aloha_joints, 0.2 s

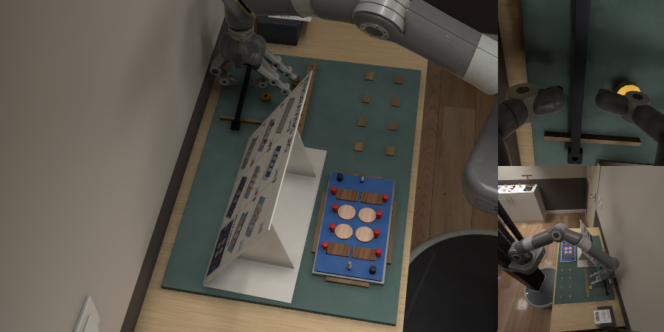R joints -17 57 -28 67 6 73 128, 755 15 49, 1 0 -100, -95 -32 -1, 27, tips 0 -26 158, 30 123 158, 0 24 160, -30 124 157. Torso joints 730. Base. Camera 36 1221 1487, 32 -53 -78, -88 -47 -4
[-0.289, 0.994, -0.494, 1.169, 0.112, 1.270, 2.241, 0.18, 0.000, -0.026, 0.158, 0.030, 0.123, 0.158, 0.000, 0.024, 0.160, -0.030, 0.124, 0.157, 0.730, 0.000, 0.000, 0.000]

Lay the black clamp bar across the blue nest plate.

[-0.290, 0.995, -0.494, 1.167, 0.110, 1.275, 2.241, 0.18, 0.000, -0.027, 0.158, 0.030, 0.125, 0.157, 0.000, 0.024, 0.160, -0.030, 0.125, 0.157, 0.730, 0.000, 0.000, 0.000]
